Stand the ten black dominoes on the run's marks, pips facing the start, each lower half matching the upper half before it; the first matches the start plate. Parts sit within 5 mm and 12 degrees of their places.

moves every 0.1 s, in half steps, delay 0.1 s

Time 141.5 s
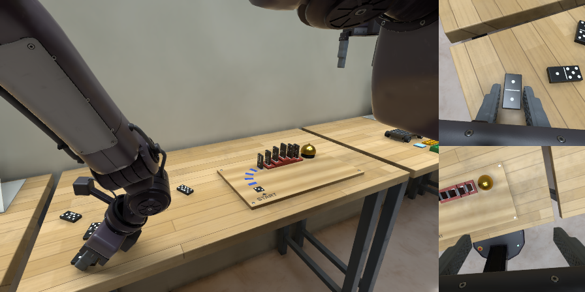C522 R606513434500600499598500522110e668438393 L434593334432573505508500600030e463477283

L502496499500500500497
hold
L502498499503500501497
hold
L503498498500500500497
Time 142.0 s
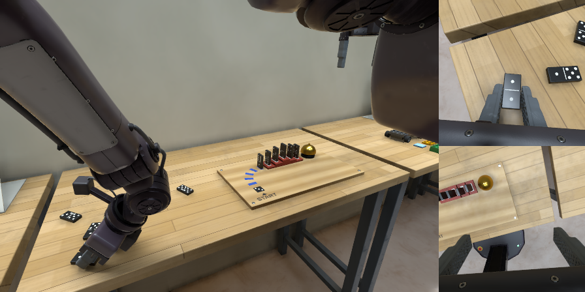C522 R606513434500600499598500522110e668438393 L434592334432573506508499600024e463477283

L503498498
L502498499500500500497
hold
hold
L503488498
L506478501
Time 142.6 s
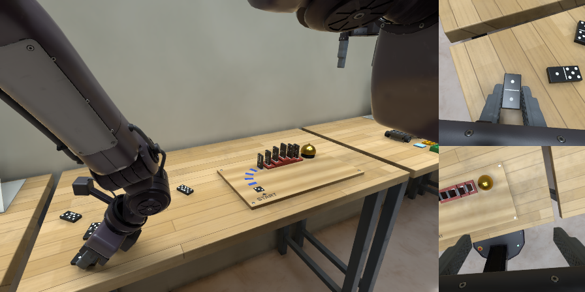C522 R606513434500600499598500522110e668438393 L434592334432573506508499600024e463477283

L509466506503500498500
L516458514506498494500
L530452526510494487500
L543450539517492478500
L551456544519492474500
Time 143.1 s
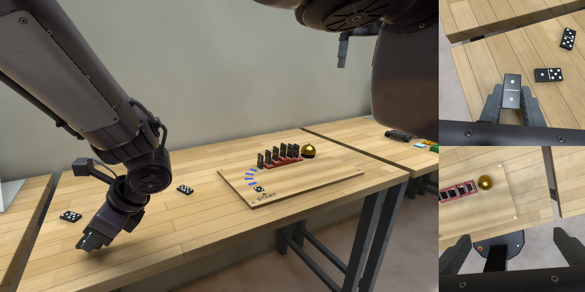C522 R606513434500600499598500522110e668438393 L438583338437577508506494600024e467475275

L555464548518490472500
L554472549518488472500
L555476551519488470500e493518507
L555480551519490470500
L557480552519490470500
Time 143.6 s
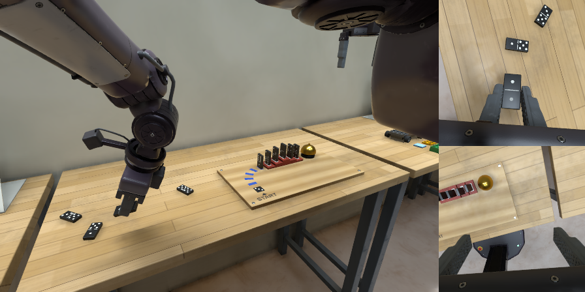C522 R606513434500600499598500522110e668438393 L452574351458589518492477597024e468478272

L560484552516488469500
L560488552514488470500
L560490552516488469500
L559490551515488467500e488510522
L559490551513488468500
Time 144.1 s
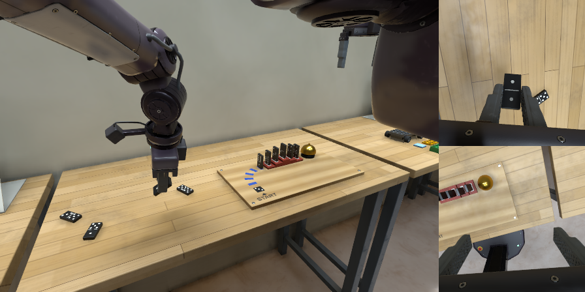C522 R606513434500600499598500522110e668438393 L469570366483594529473467590024e465480277

L560490552513488468500
L560492552512488467500
L563496553511490468500
L564496555511490468500
L565496556510488466500
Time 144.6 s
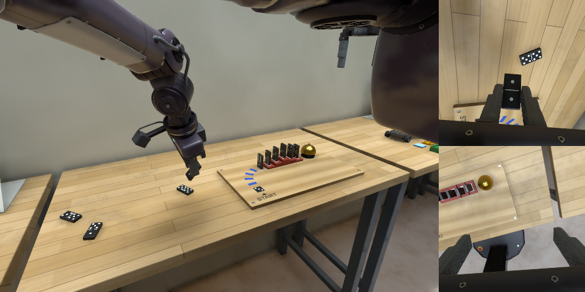C522 R606513434500600499598500522110e668438393 L485569381508592539452470583024e462482286

L567500555510488466500
L567504555508490467500
L567506555508490467500
L568506557506492468500
L568510557506492471500e490504572
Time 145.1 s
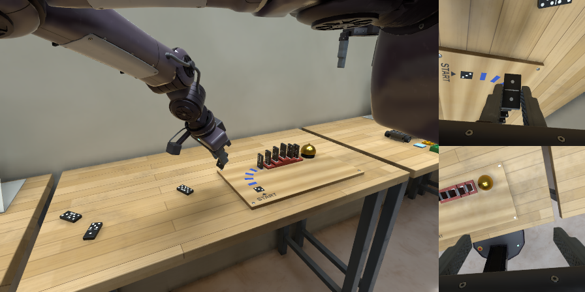C522 R606513434500600499598500522110e668438393 L504570397532582547436482575024e458483299

L565514556507492472500
L562520551505494474500
L558526544503494477500e503518573
L547528539503496486500
L536526532503498493500
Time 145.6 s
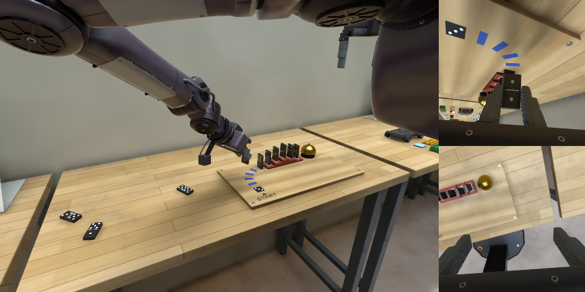C522 R606513434500600499598500522110e668438393 L522575412549570552428498570024e457486318

L524526520
L516520514
L510514508
L506510506
hold
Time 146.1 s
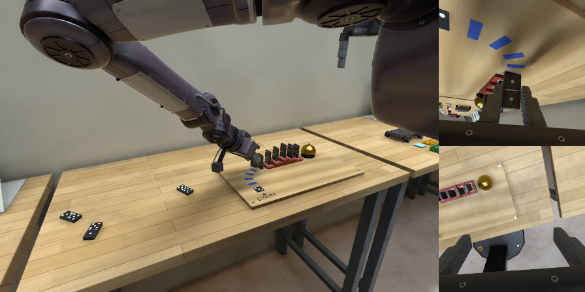C522 R607513434500600499598500522110e669438393 L528581418551568553428500569024e459490328

hold
hold
L502500499
L500504500
L500508500
L500510500502500499500
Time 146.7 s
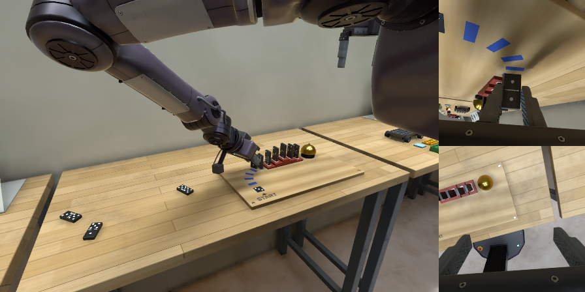C522 R607513434500600499598500522110e669438393 L528583418551568553428500569024e460491329

L500508500
L500504500
L502502499
hold
L502500499
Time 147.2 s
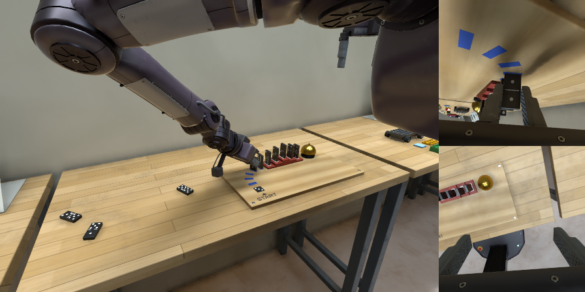C522 R606513434500600499598500522110e668438393 L528585419551567554428500569024e460492330

hold
L501500497
L501502497
hold
L502498499
hold
hold
L501498497
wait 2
L502498499500500500520
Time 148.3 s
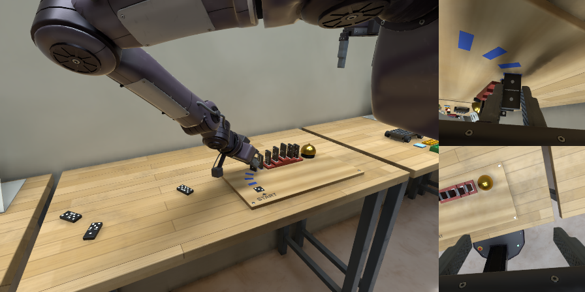C522 R607513434500600499598500522110e668438393 L527585419551567554428500569024e460492330

hold
hold
hold
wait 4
L501498497
L497496495
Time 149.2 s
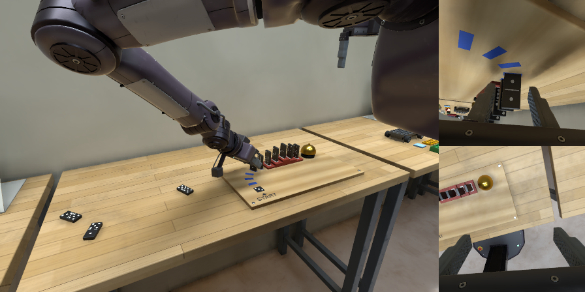C522 R607513434500600499598500522110e669438393 L528585419551567554428500569044e460492330

L495490491
L490484487
L485480483
L483478480
L487478482
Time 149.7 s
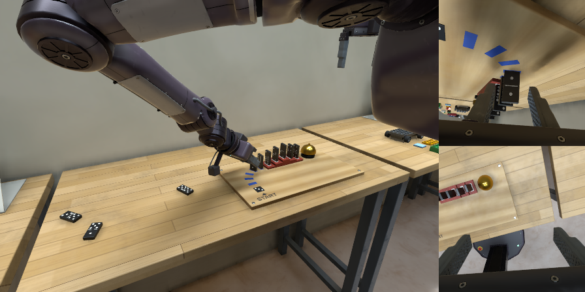C522 R607513434500600499598500522110e669438393 L525582417551567554428500569044e459490326

L492486491
hold
hold
hold
hold
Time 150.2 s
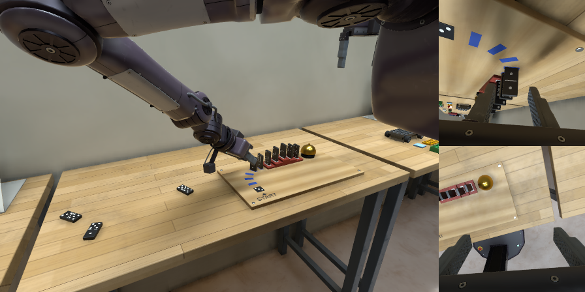C522 R606513434500600499598500522110e668438393 L523580414551567554428500569044e458488322

L498494492
L489488486
L477482479498498501500
L469480472498494501500
L454480463496490500500
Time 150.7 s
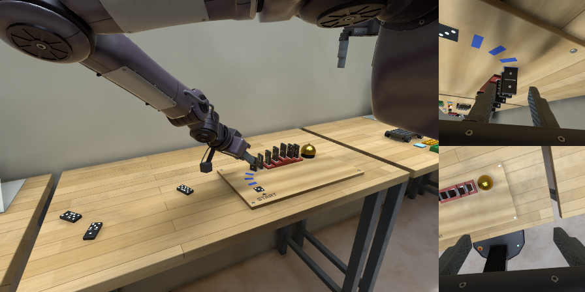C522 R607513434500600499598500522110e668438393 L520578412550568554427500569044e457487318

L438480453494488501500
L431484449492484502500
L429488450492482502500
L429490452495482503500
L431492453495480503500
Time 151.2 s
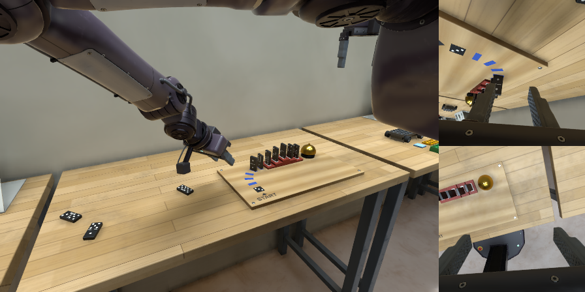C522 R606513434500600499598500522110e668438393 L502573400542571556419502558044e458482299

L430496451492480502500
L427496453494478501500e519494446
L426500452495478503500
L426502449495478503500
L426502449497478502500e520492457
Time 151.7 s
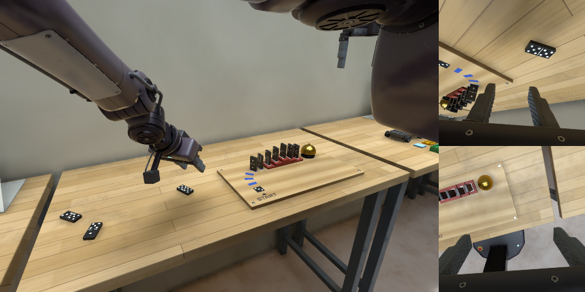C522 R606513434500600499598500522110e668438393 L482572387529575559409503541044e463479282

L427502451498478504500
L429502452498478504500
L427506453498476501500
L430510454498476501500e514500477
L432514455499478503500
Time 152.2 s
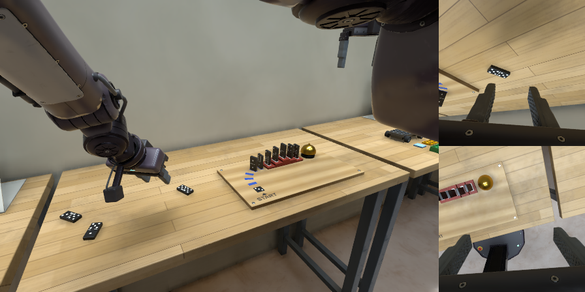C522 R606513434500600499598500522110e668438393 L460573374514577562402502520044e469476271

L431514453502480503500
L430516451501480502500
L430516454501480502500
L431520456503482501500e502514499
L438526460503486501500
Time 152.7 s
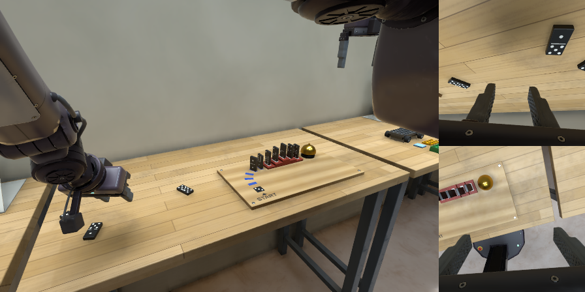C522 R606513434500600499598500522110e668438393 L440578362500577563400500500044e472476267

L451528467501490502500
L468526475
L482522483
L493516493
L501512497
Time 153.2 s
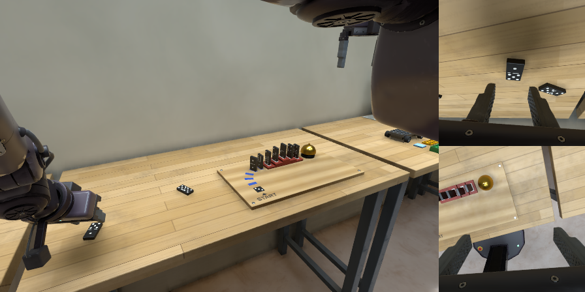C522 R606513434500600499598500522110e668438393 L428586354495577564400500492044e470479269

L502506499
hold
hold
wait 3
L504498500
hold
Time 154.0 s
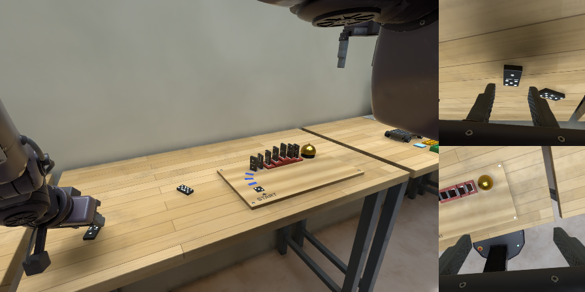C522 R606513434500600499598500522110e668438393 L427588354495577564400500492044e470480270

hold
hold
L503504498500500500497
L503510498
L503512498
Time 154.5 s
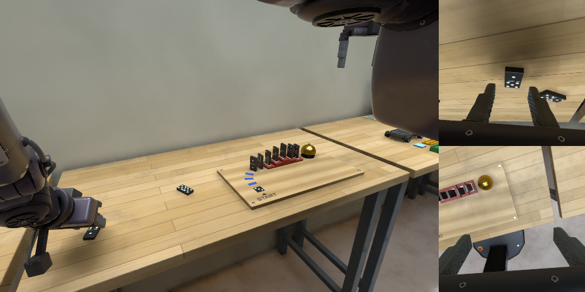C522 R606513434500600499598500522110e668438393 L428589354495577564400500492044e469480271

L503512498500500500497
L502510499500500500497
L503508501501500502496
L504506500
L505502497500500500500
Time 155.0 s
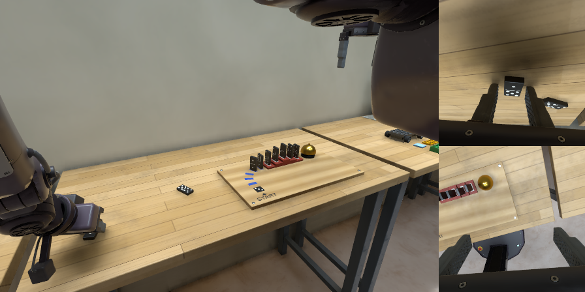C522 R606513434500600499598500522110e668438393 L428592354495576564400500492036e468481273

hold
L501498497
L502498499500500500497
L502498499
L502498499500500500497
hold
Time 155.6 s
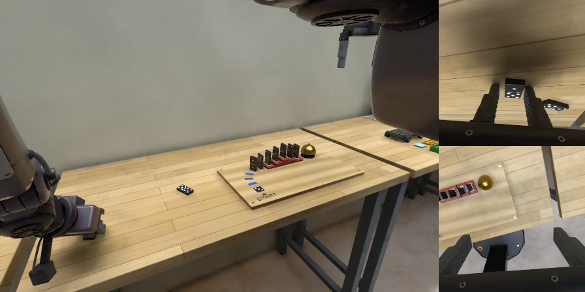C522 R606513434500600499598500522110e668438393 L428593354495577564400500492033e468481273

L502498499500500500497
hold
L502498499500500500497
hold
L503496498501500502497
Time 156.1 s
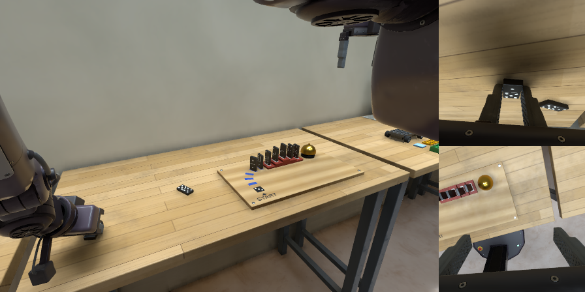C522 R606513434500600499598500522110e668438393 L428593354495577564400500492024e468481273

hold
L502498499500500500497
hold
L502498499500500500497
hold
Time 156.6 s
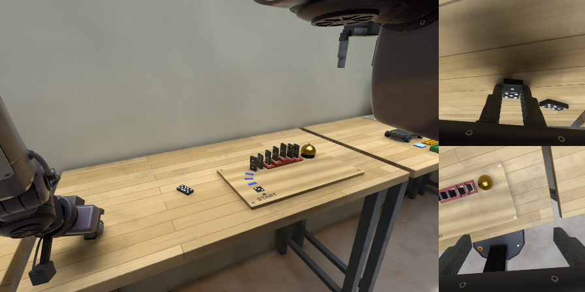C522 R606513434500600499598500522110e668438393 L428593354495577564400500492024e468481273

hold
L504488500
L506476501499502503500
L512466504500508507500
L520458509499516510500
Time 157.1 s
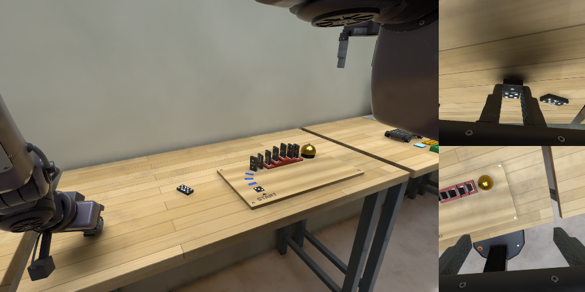C522 R606513434500600499598500522110e668438393 L429590354495577564400498494024e469480272

L526458512499522514500
L528464515500528519500
L532470518501530521500
L535472519502532522500
L535476519502532522500
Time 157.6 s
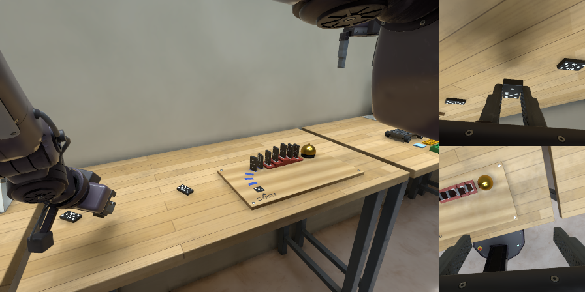C522 R606513434500600499598500522110e668438393 L436580358498576565403482517024e471475268

L535480519501530521500e502496499
L535482519501530521500
L534482517502530522500
L535484516502530522500
L534484517502530522500
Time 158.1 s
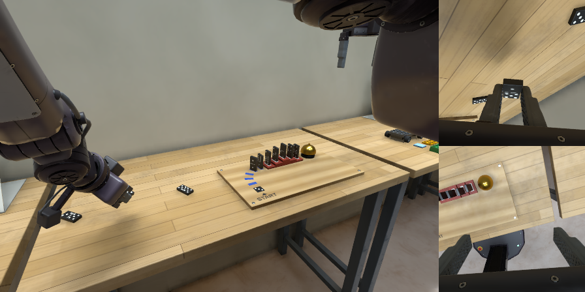C522 R606513434500600499598500522110e668438393 L445575364501575566418462544024e472472267

L534486517502530522500
L534490517504530521500
L532492518504530521500
L532490518504530521500
L530488519504528521500
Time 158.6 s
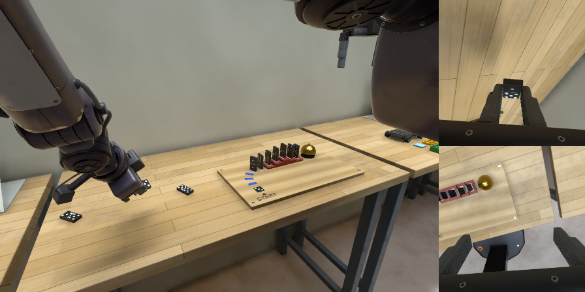C522 R606513434500600499598500522110e668438393 L454573369505574567444446563024e472470268

L532490518502528522500
L532490518503530524500
L532490518505530523500e494504506
L532492518504528521500
L534494517505528523500
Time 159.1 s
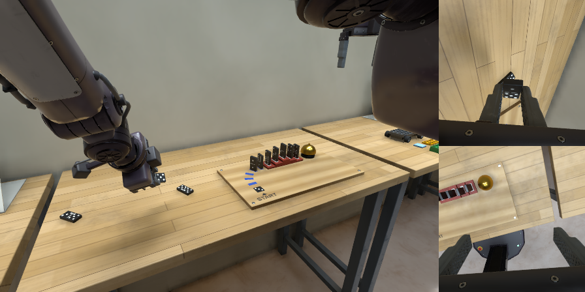C522 R606513434500600499598500522110e668438393 L462570374508573568477435572024e470469270

L535494516505530523500
L534492517506530522500
L534494517506528522500
L534494517505528523500
L535494519505528523500
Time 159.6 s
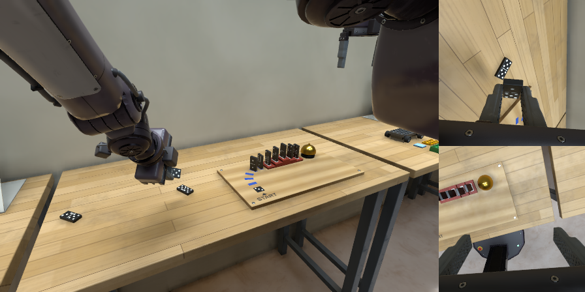C522 R606513434500600499598500522110e668438393 L471569379512571569512430570024e469469273

L535494519506528522500
L537494517507528524500
L537496517507528524500
L535498519507528524500
L535496519507528524500
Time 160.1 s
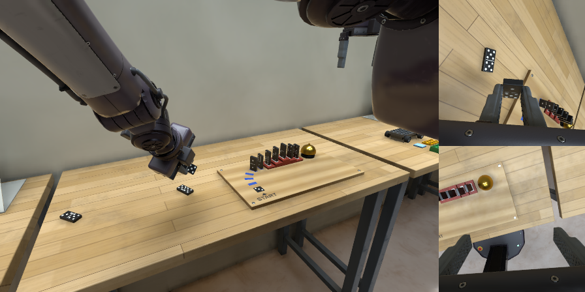C522 R606513434500600499598500522110e668438393 L480568384515570570545432558024e466470277

L535496519507528524500
L533496520507528524500
L536496520507528524500
L537498517507528524500
L538498519507528524500
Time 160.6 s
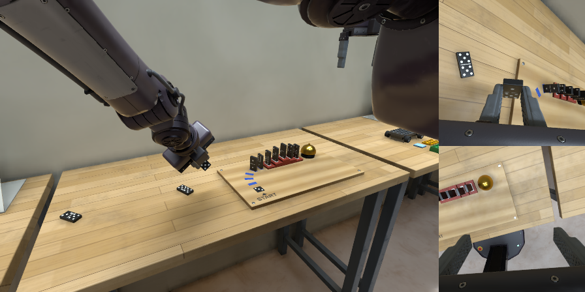C522 R606513434500600499598500522110e668438393 L489568390519569570573442537024e463473282

L538498519509528523500
L538502519509526523500
L537504522509526523500
L537504522510528524500
L537504522510528524500
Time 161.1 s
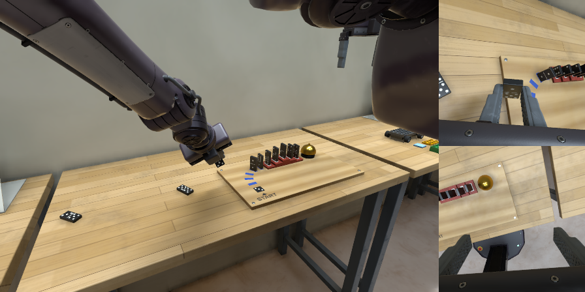C522 R606513434500600499598500522110e668438393 L499569396522567571590459511024e461477289

L540504523510526524500
L542504523510526524500
L541506524510526524500
L540508527510526524500
L546514528510526524500
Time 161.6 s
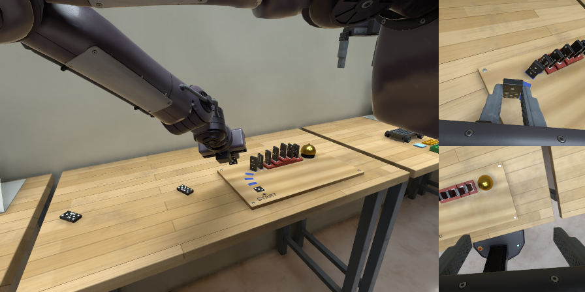C522 R606513434500600499598500522110e668438393 L510570403525565571597481483024e458483299

L548520529509524523500
L547526530509520518500
L542528530507514512500e503534562
L529526524504506507500
L517522516
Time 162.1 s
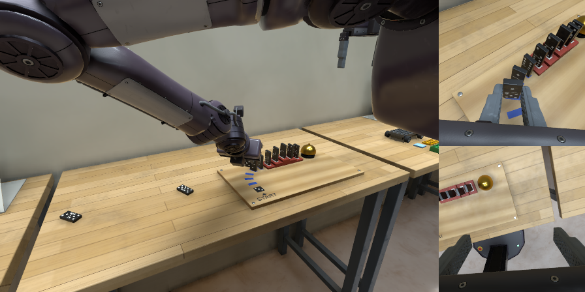C522 R607513434500600499598500522110e668438393 L522577412528564572593499464024e458492313

L509520504
L506512499
L503506498
hold
hold
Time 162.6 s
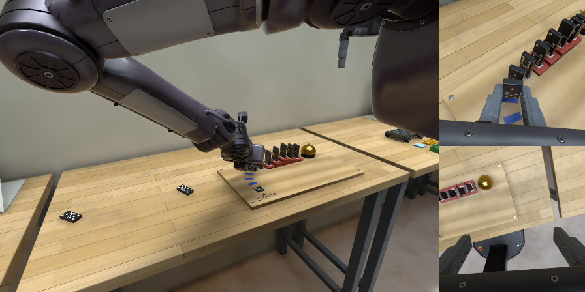C522 R606513434500600499598500522110e668438393 L524581413527564572594500465024e459496318

hold
L502500499
L502504499
L502508499
L502508499
L501506497
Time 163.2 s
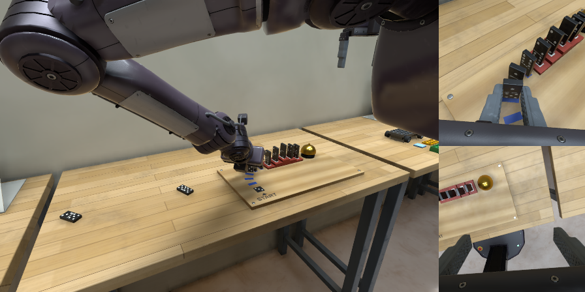C522 R607513434500600499598500522110e668438393 L524583414527564572593500465024e459496319

L501504497
L501504497
hold
hold
L502500499
hold
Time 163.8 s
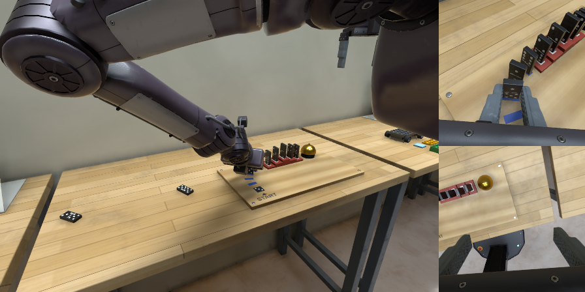C522 R607513434500600499598500522110e668438393 L524584413527564572594500465024e459497319

L501500497
L501500497
L502500499
L503500498
L501500497
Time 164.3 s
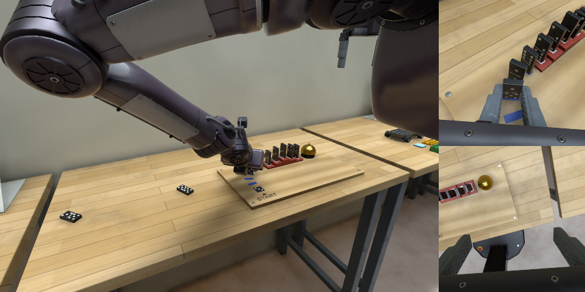C522 R607513434500600499598500522110e668438393 L524585413527564572594500465024e459497319

L501502497
hold
L502498499
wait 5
L502498499500500500520
hold
hold
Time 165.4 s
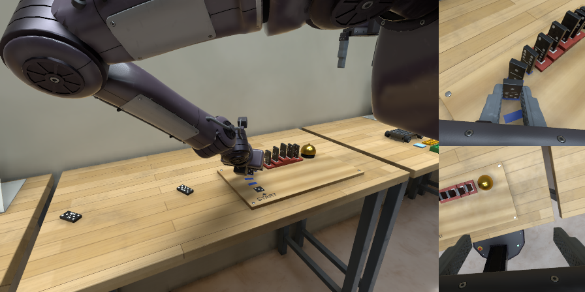C522 R607513434500600499598500522110e668438393 L524585413527564572594500465024e459497319

hold
hold
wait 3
L501498497
L499496494
L498492489
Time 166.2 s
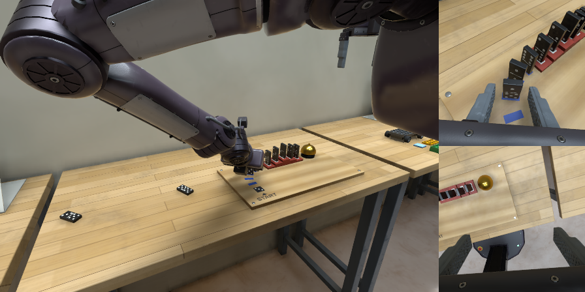C522 R607513434500600499598500522110e668438393 L524585413527564572594500465044e459497319

L496484482
L494480475
L493478474
L495482477
L497488488
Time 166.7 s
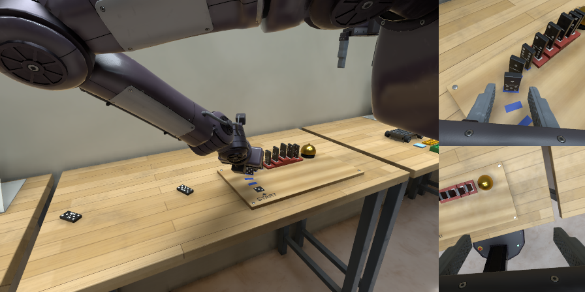C522 R607513434500600499598500522110e668438393 L522581408527564572594500465044e458493313

hold
hold
L502500499
L501498497
L499492491
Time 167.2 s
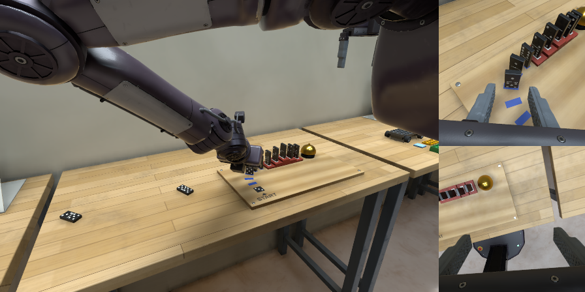C522 R606513434500600499598500522110e668438393 L521579407527564572594500465044e458492312

L493484485498498501500
L485478479496494500500
L477476474492488498500
L466476472487478498500
L457478472486470499500
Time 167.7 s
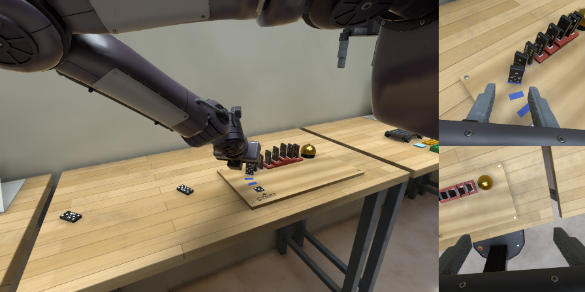C522 R606513434500600499598500522110e668438393 L518575403524566571595498469044e458488306

L457482480486468499500
L460490485486466499500
L461496486487466498500
L462498488490466499500
L463498490491464501500
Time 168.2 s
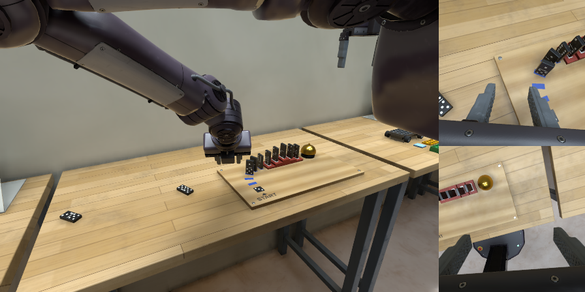C522 R607513434500600499598500522110e668438393 L506572398504576565600495500044e458483300

L463500492492464502500
L462500495495464503500
L462502495497464502500
L463506492498464504500
L463508492499464506500
